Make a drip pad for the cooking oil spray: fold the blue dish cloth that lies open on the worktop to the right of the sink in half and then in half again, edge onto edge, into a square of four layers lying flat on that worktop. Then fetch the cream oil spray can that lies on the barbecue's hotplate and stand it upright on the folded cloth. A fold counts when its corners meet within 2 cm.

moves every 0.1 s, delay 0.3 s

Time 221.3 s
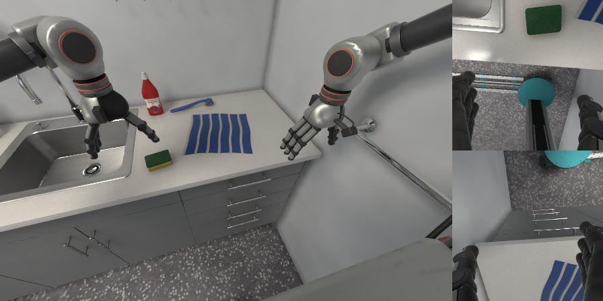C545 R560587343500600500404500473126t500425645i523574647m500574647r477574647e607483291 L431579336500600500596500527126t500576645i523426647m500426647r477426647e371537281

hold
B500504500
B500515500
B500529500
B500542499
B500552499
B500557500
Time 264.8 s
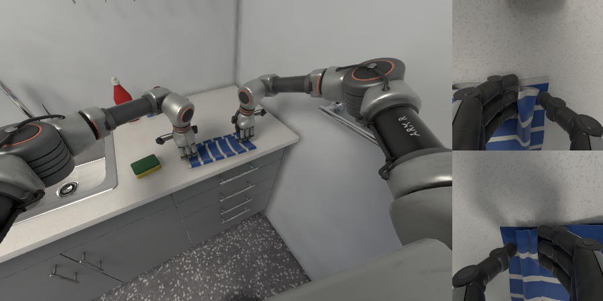C545 R514629407490597522541524412026t500477645i523521647m500521647r477521646e578544342 L456628380490597522458476587026t500523645i523479647m500479647r477479647e409558305

R493499513 L494500512
R494504512 L495505511
R496506509 L496506510
R499497505 L497496505
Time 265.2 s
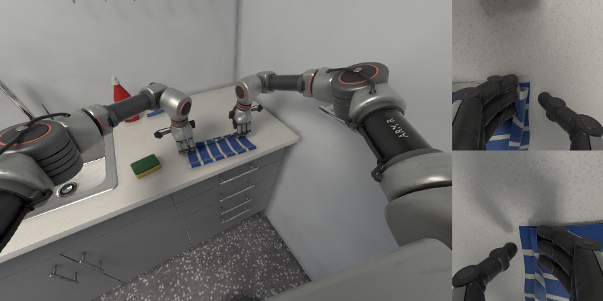C545 R511627413490597522542524412026t500477645i523521647m500521647r477521646e572547343 L453627386489597522458476588026t500523645i523479647m500479647r477479647e413558305

R501486499500500500500 L501485499
R503478493498500499500 L503478493499500499500
R504475489496500498500 L505475489496500498500
R506476486494500497500 L506475486494500497500
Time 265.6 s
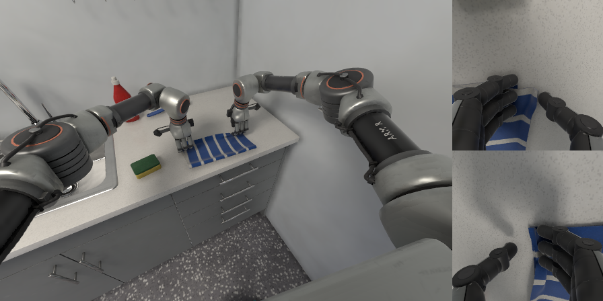C545 R510628416490597522542524412026t500477645i523521647m500521647r477521646e568549343 L452628389489597521458476588026t500523645i523479647m500479647r477479647e416559306

R508478485493500497500 L507478485493500496500
R507482487494500497500 L507483487493500497500
R504487490495500498500 L505487490495500498500
R502493495 L503493495
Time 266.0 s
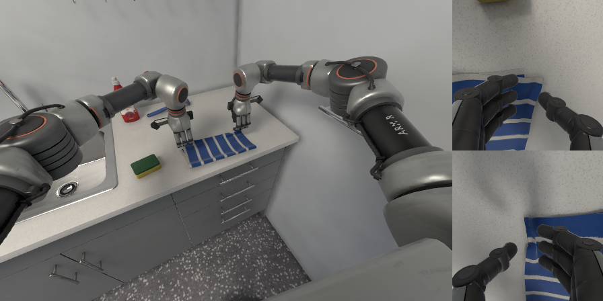C545 R512618412492598517542519411026t500477645i523521647m500521647r477521646e571543343 L454617385492598517458481589026t500523645i523479647m500479647r477479647e414554306

hold
hold
hold
L499506499498497498500t500503500i500497500m500497500r500497500
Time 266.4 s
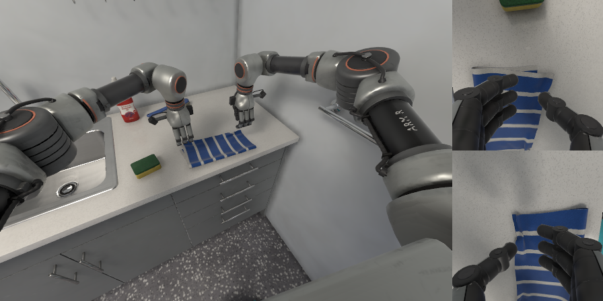C545 R514612408495599511542512410026t500477645i523521647m500521647r477521646e572539342 L456611381495599510457489590026t500523645i523479647m500479647r477479647e413551306

L499511497496494496500t500508500i500492500m500492500r500492500
R500500500 L499513497496493496500t500508500i500492500m500492500r500492500
L498514497496492495500m500494500
L498516496495491495500
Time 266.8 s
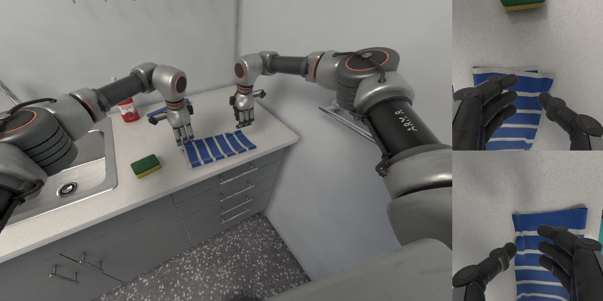C545 R514612408495599510542511410026t500477645i523521647m500521647r477521646e572539342 L456613380496600509455491589027t500523645i523478647m500478647r477478647e413552306

L498516497495491495500
L499517497496493496500t500501500
L499519498498495497500
L500517499499497498500
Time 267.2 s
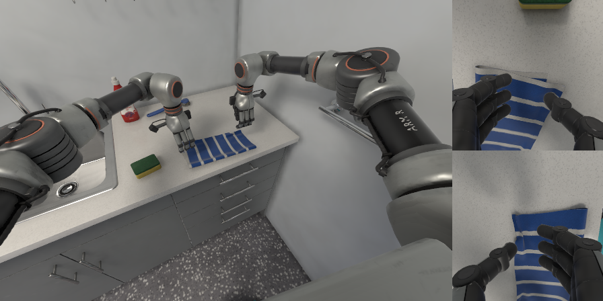C545 R514612408495599510542511410026t500477645i523521647m500521647r477521646e572539342 L455619379503600502444500583042t500531645i523471647m500471647r477471647e413557305

L500514500
L500508500
hold
hold
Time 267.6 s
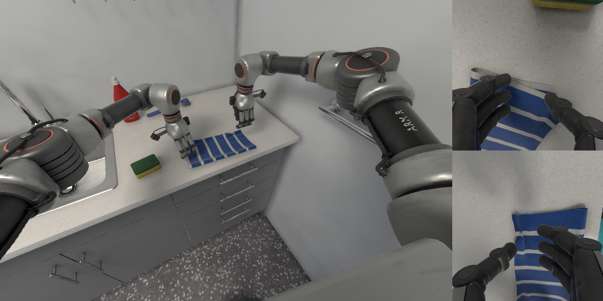C545 R514612408495599510542511410026t500477645i523521647m500521647r477521646e572539342 L455627378508600498438507578043t500531645i523471647m500470647r477470647e413562305

hold
L500501500
L500502500
L500503500
hold
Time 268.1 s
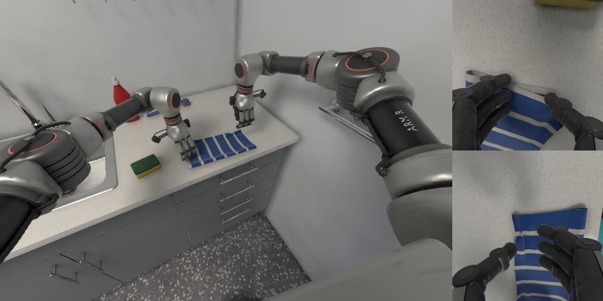C545 R514612408495599510542511410026t500477645i523521647m500521647r477521646e572539342 L455629378508600498438507578043t500531645i523471647m500470647r477470647e413563305

L500501500
hold
L500501500
hold
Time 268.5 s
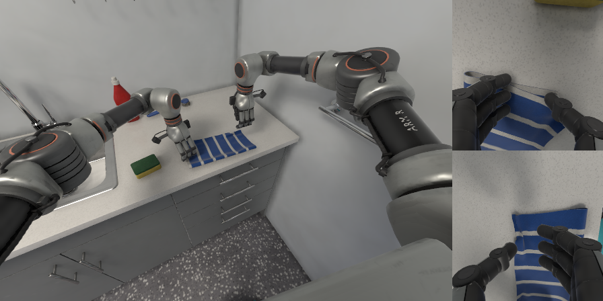C545 R514612408495599510542511410026t500477645i523521647m500521647r477521646e572539342 L455630378508600498438507578043t500531645i523471647m500470647r477470647e414564305

L501501500
hold
L500501500
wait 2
L500501499t500506500i500494500m500495500r500495500
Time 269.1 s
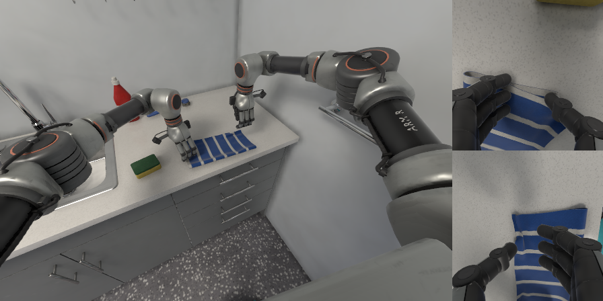C545 R514612408495599510542511410026t500477645i523521647m500521647r477521646e572539342 L455630378508600498438507578043t500531645i523471647m500470647r477470647e414564305

L501501498500501500500t500510500i500492500m500493500r500493500
L501501498500502500500t500510500
R500500500 L500501498500503500500t500509500m500496500r500496500
L500501497500503500500t500507500
L501501497500502500500
L501501498500501500500t500503500
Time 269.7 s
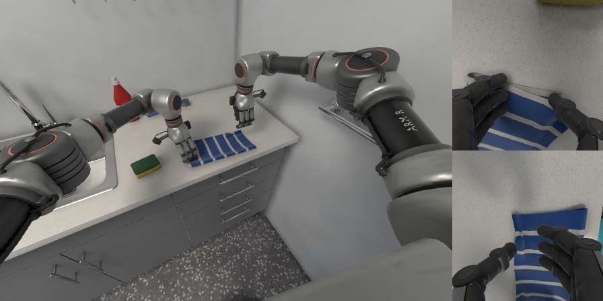C545 R514612408495599510542511410026t500477645i523521647m500521647r477521646e572539342 L456630377508600498439506579055t500538645i523464647m500465647r477465647e413564305

Lt500498500i500502500m500502500r500502500
Lt500493500i500503500m500503500r500503500
Lt500488499i500505499m500505499r500505499
Li500505499m500505499r500505499
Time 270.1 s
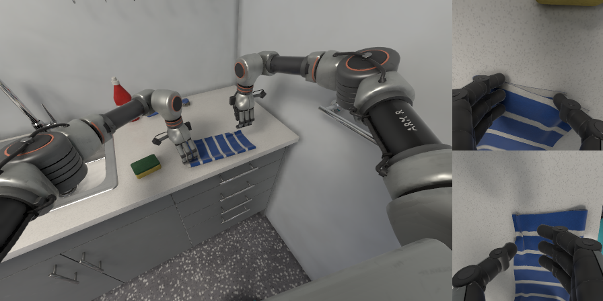C545 R514612408495599510542511410026t500477645i523521647m500521647r477521646e572539342 L456630376507600499442505581062t500543645i523463647m500463647r477463647e412564304

hold
L500500500t500505501i500495501m500495501r500495501
Lt500508502
Lt500508501i500495500
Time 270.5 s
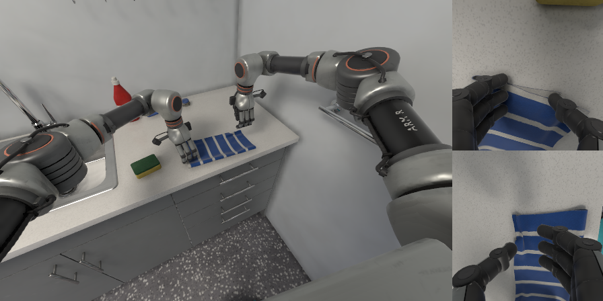C545 R514612408495599510542511410026t500477645i523521647m500521647r477521646e572539342 L456630376507600499442505581052t500536644i523467646m500467646r477467646e412564304

Lt500506501m500498500r500498500
Lt500505501
Lt500503500
hold
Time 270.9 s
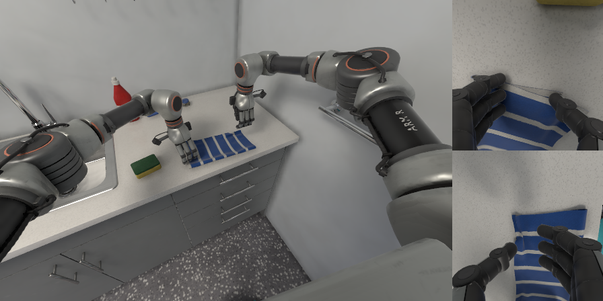C545 R514612408495599510542511410026t500477645i523521647m500521647r477521646e572539342 L456630376507600499442506581056t500537645i523464647m500464647r477464647e412564304

hold
hold
L500502500501500501500t500500499
L500502500502500502500
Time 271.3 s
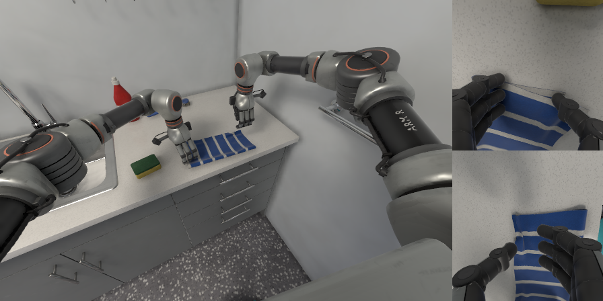C545 R514612408495599510542511410026t500477645i523521647m500521647r477521646e572539342 L456630376507600499442505581061t500541645i523463646m500463647r477463647e412564304

L500502500502500502500t500499500
hold
Lt500498501
hold
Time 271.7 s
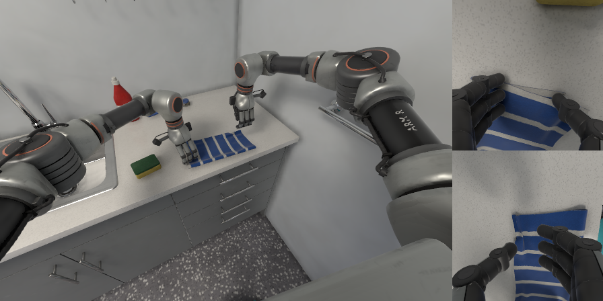C545 R514612408495599510542511410026t500477645i523521647m500521647r477521646e572539342 L456630376506600500442504581061t500541645i523463646m500463647r477463647e411564304

hold
Lt500504500i500496500m500495500r500495500
L500501499500501500500t500507500i500493500m500492500r500493500
L501501498t500508500m500491500
L501501498500501500500t500507499
L501501498500502500500t500506499m500495499
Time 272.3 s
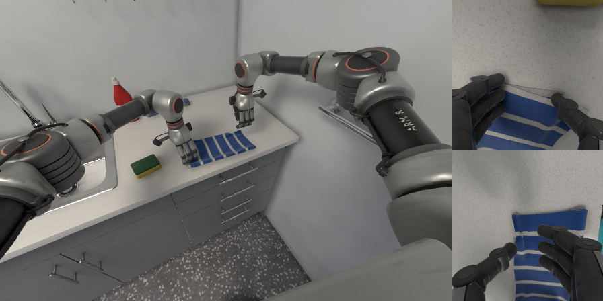C545 R514612408495599510542511410026t500477645i523521647m500521647r477521646e572539342 L456630376505600501442502581061t500540645i523462646m500462647r477462647e411564304

L501501497
L501501498500501500500t500501500m500497500
L500501499t500499500m500498500
Lt500498501i500501501m500500501r500501500
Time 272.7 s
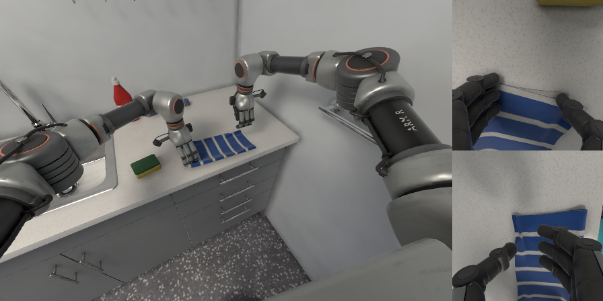C545 R514612408495599510542511410026t500477645i523521647m500521647r477521646e572539342 L456630375505600501444502583075t500547645i523456646m500455646r477456647e410564304

Lt500494500i500503500m500504500r500502499
Lt500492500i500504500m500505500r500504499
Lm500505500r500503500
Li500504500m500504500r500503500
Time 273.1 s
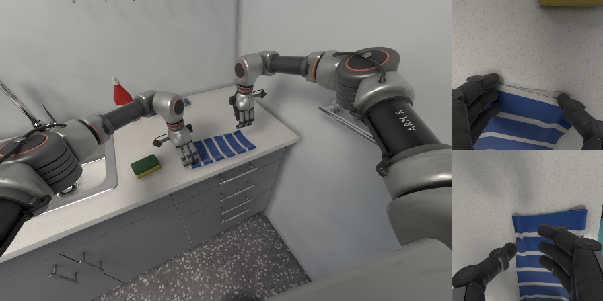C545 R514612408495599510542511410026t500477645i523521647m500521647r477521646e572539342 L457631374505600501444502583077t500548645i523456647m500453646r477456647e409564304

Lm500504500
Lt500498500i500503500r500502500
hold
Lm500502500
Li500502500r500501500
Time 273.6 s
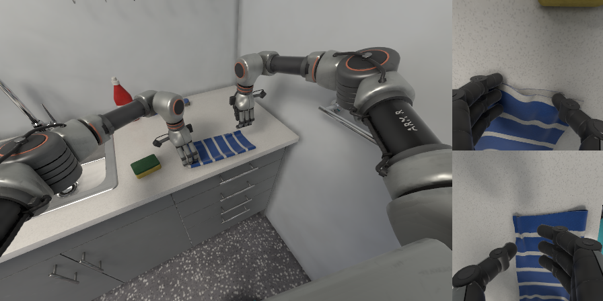C545 R514612408495599510542511410026t500477645i523521647m500521647r477521646e572539342 L457631374505600501444502583065t500541645i523460646m500458646r477460646e409564304

hold
Lt500504501i500497501m500497501r500497501
Lt500512501i500488501m500489501r500488501
L501501500t500518500i500481500m500483500r500481500
L501502499500501500500t500517499i500482499m500484499r500484499
L501502498t500515499i500485499m500487499
Lt500512498i500494499m500491499
L500501499500501500500i500499500
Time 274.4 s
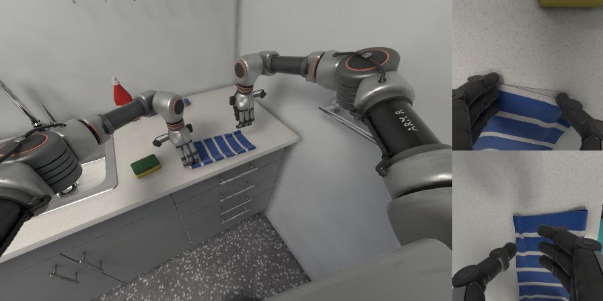C545 R514612408495599510542511410026t500477645i523521647m500521647r477521646e572539342 L457630374505600501444502583080t500549646i523452647m500451647r477451647e410564304

L500501499i500502500m500501500r500499500
L501500499
L501500498500501499500t500502500m500503501
L501500498t500498501
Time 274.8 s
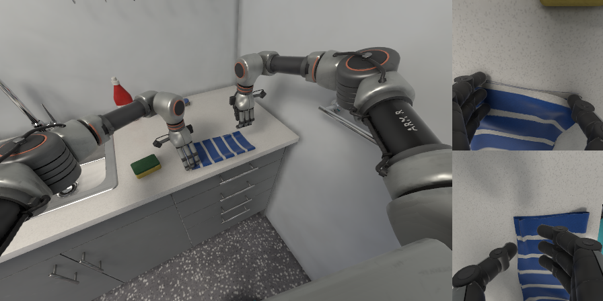C545 R514612408495599510542511410026t500477645i523521647m500521647r477521646e572539342 L457631373505600501446501584107t500563644i523440646m500438646r477442646e409564304

L501499499t500496501
L501491499t500495501m500501500
L501480500500501501500t500496501
L500472503500503502500
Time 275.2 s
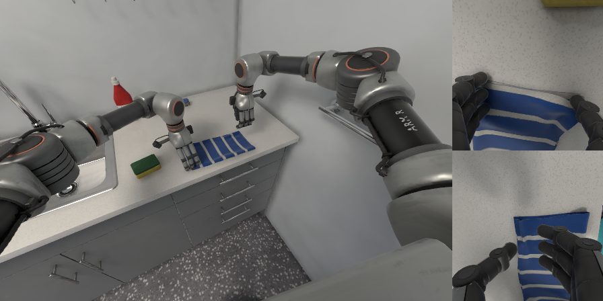C545 R514612408495599510542511410026t500477645i523521647m500521647r477521646e572539342 L457631373505600501446502584107t500565644i523441646m500441647r477442646e408564303

L501469506499505503500
L501472507499505503500
L501477507500505503500
L501487504
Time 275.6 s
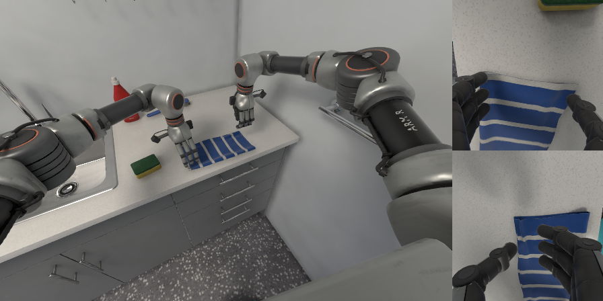C545 R514612408495599510542511410026t500477645i523521647m500521647r477521646e573539342 L458625373505600501448501585101t500561645i523441646m500442647r477442646e408559304

hold
hold
R495500497499504500500t500498500i500502500m500502500r500502500 L491498494499504501500t500499500i500503500m500502500r500503500
R491501495499508500500 L481496486498507502500t500493500i500508500m500508500r500506500
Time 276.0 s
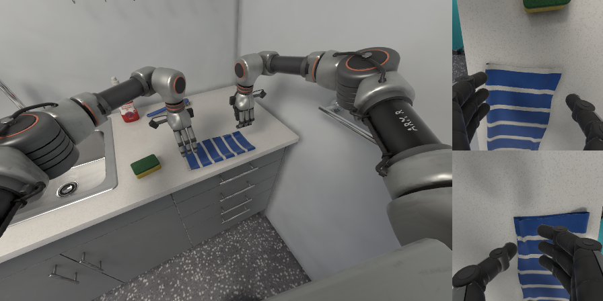C545 R514612408495599510542511410026t500477645i523521647m500521647r477521646e572539342 L458613376501600501454500589101t500560645i523441646m500442647r477442646e412554305

R485501491499512500500t500498500i500502500 L470494479497511502500t500490500i500505500m500505500
R481500488499516500500 L461493473496514503500t500491500i500505500m500505500r500506500
R479500487499518500500 L456492468495516503500t500499500i500505500m500505500r500506500
R478501487498519500500 L455491466494517504500t500501500
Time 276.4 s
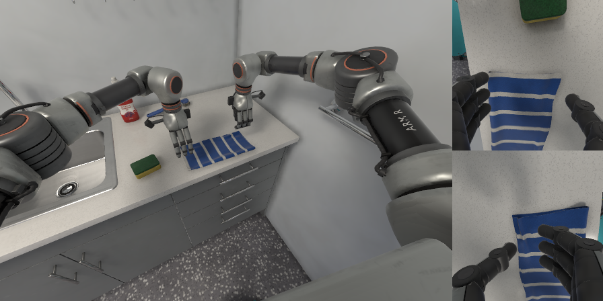C545 R512612407496599510538511408028t500476645i523522647m500522647r477522646e571539342 L455613374499600500458500591099t500560645i523443646m500443647r477443646e407553304

R478501487498520501500 L454491466494517504500t500499500
R478501487499520501500e483493500 L454491466494517504500t500497500
R478501487499519500500 L454491466494518504500t500499500i500502500m500501500r500502500
R478501486498519500500 L454491466494518504500t500495500i500504500m500504500r500503500
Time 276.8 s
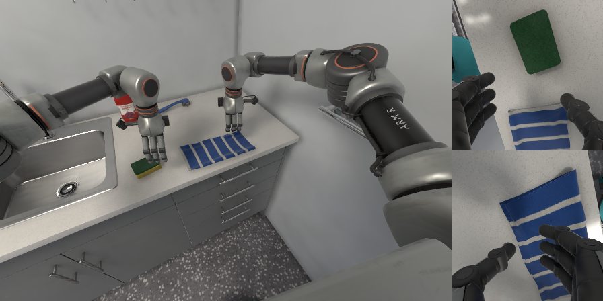C545 R503612401498600509511509401030t500475645i523523647m500523647r477523646e566538343 L436609359493600494482504598085t500553645i523451646m500451647r477451646e390550296

R478501486498519501500 L453491466494517504500t500499500i500501500m500501500r500501500
R478501487498519501500 L454491466494517504500t500498500i500499500m500499500r500499500
R478501487498520501500 L454491466494517504500
R478501487498520501500 L454491466494517504500m500499500
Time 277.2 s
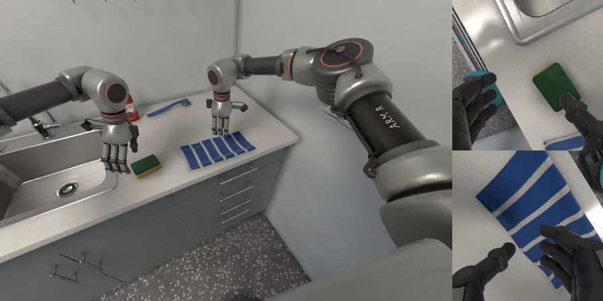C545 R493613395500600507481507402031t500475645i523523647m500523647r477523646e558536342 L415605344485598490508511599081t500551645i523453646m500453647r477453646e373546285

R478501487499519500500 L454491466494518504500
R478501486499519500500 L454490466495518504500
R478501486498519501500 L453491465495517504500
R478501487498519501500 L454491465494517504500e480492456
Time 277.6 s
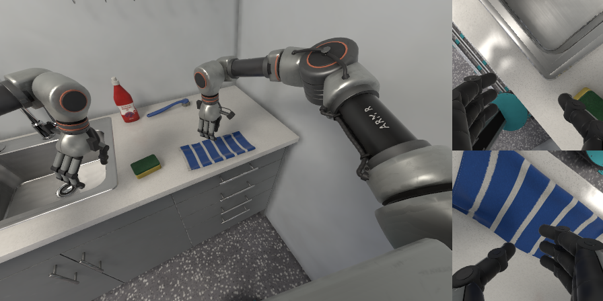C545 R485613390500600505455504411031t500475645i523523647m500523647r477523646e551535342 L397602331478597488530519594080t500550645i523452646m500452647r477453646e359543269

R478501487499520501500 L455491466494517504500e483494456
R478501487499519501500 L455491467495517504500
R478502487498518500500 L455491467495516504500
R479504487498516500500 L458491468495515504500
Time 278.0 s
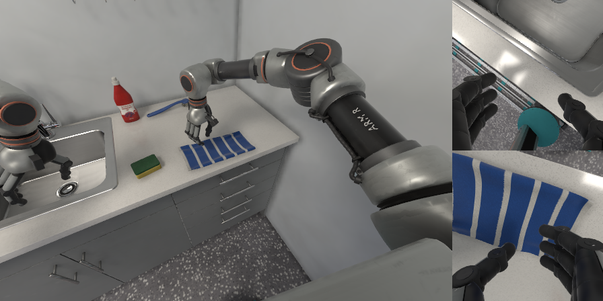C545 R474614383500600502428502430031t500475645i523523647m500523647r477523646e543536341 L374597314468594488555528579080t500550645i523452646m500452647r477452646e349541250

R480507489499511501500 L464493473496514504500
R483509492500507501500 L470495478497512504500
R486510493 L477495483497509503500
R489509495 L484496488498506502500
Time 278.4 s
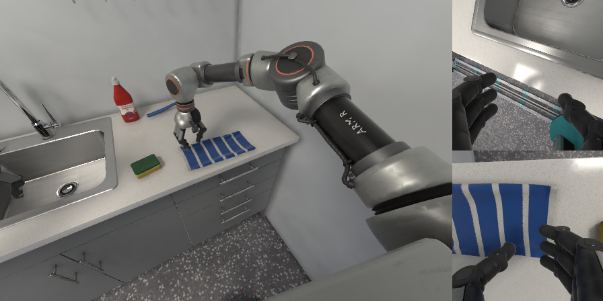C545 R464615377500600500412500453031t500475645i523523647m500523647r477523646e535537339 L354593299460591491571537560079t500550645i523452646m500452647r477452646e343542229

R494506498 L492499494
R498502500500500500500
hold
hold
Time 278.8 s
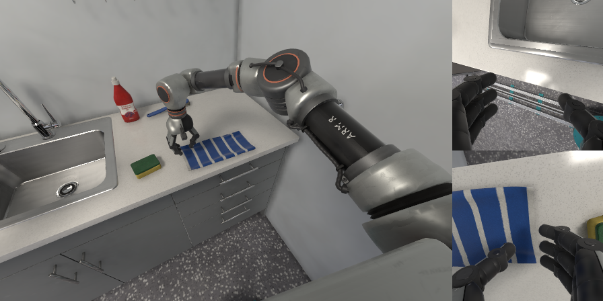C545 R457619374499600500409499458031t500475645i523523647m500523647r477523646e530540338 L344591291456589494577542548079t500550645i523452646m500452647r477452646e342544217

R502510500501500498500 L500500500
R503520501502500497500
R502523501
R501520501501500498500e496515500
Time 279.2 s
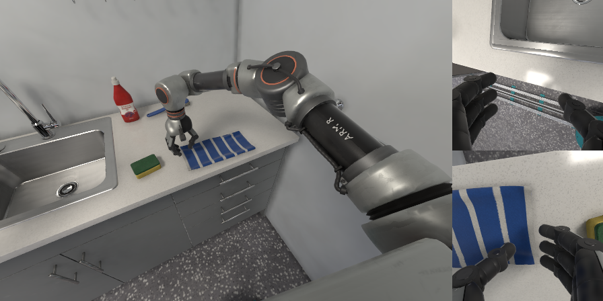C545 R457619374499600500409499458031t500475645i523523647m500523647r477523646e529540337 L343591291455589494577542548079t500550645i523452646m500452647r477452646e341544216

R501511501e497510500
R500503499500500500500e502503500
hold
R500500500
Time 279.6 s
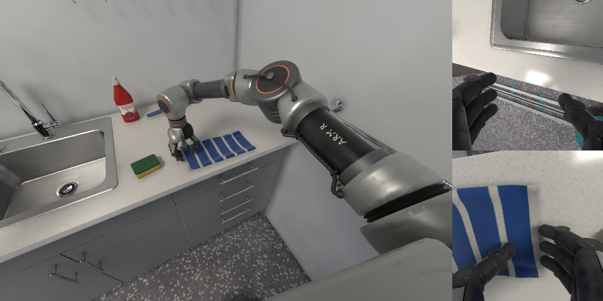C545 R458627374503600501409503458031t500475645i523523647m500523647r477523646e527546337 L343591291455589494577542548079t500550645i523452646m500452647r477452646e342544216

hold
hold
R501501500
R501503500
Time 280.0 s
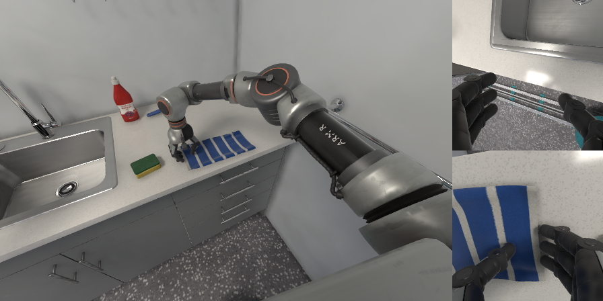C545 R458628374503600502409503458031t500475645i523523647m500523647r477523646e527546338 L343590291455589494577542548079t500550645i523452646m500452647r477452646e342544216

R500504500
R500503500
R500503500
R500503500
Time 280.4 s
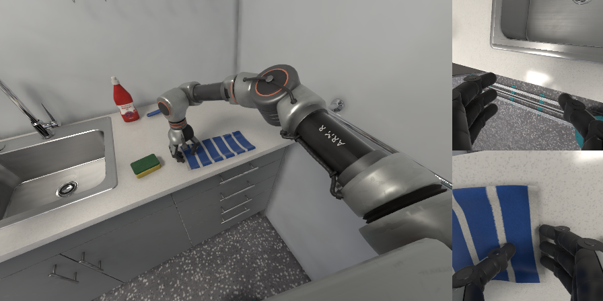C545 R458629374503600502409504458031t500475645i523523647m500523647r477523646e527546338 L343590291455589494577542548079t500550645i523452646m500452647r477452646e342544216

hold
Rm500501500
hold
Ri500501500
hold
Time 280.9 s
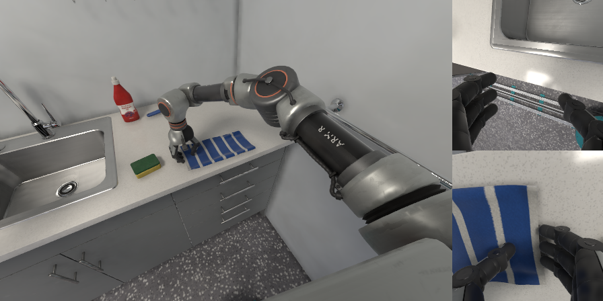C545 R458630374503600501409503458030t500475645i523523646m500523646r477523646e527547338 L343590291455589494577542548079t500550645i523452646m500452647r477452646e342544216

Rr500501500
Rt500503500i500498501m500499501r500498501
R501503501t500505500i500496500m500496500r500496500
R503504502
R504504502t500505500i500495500m500495500r500495500
R504503502t500505500i500496500m500496500r500496500
R504504502t500505500i500496500m500496500r500496500
R504504502t500505500i500495500m500496500r500495500
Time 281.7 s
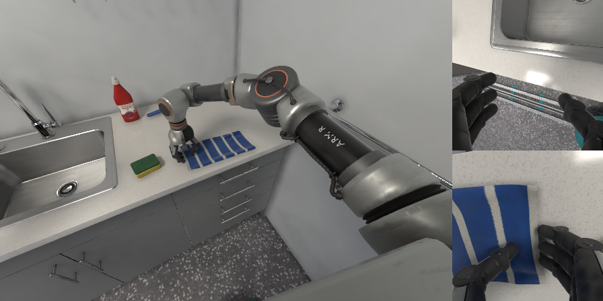C545 R458630375503600501409503458026t500478645i523522647m500522646r477521647e527547338 L343590291455589494577542548079t500550645i523452646m500452647r477452646e342544216

R504504502t500505500m500496500
R504504502t500504500i500496500m500496500r500496500
R504504502t500504500i500496500m500496500r500496500
R504504502t500504500i500496500m500496500r500496500
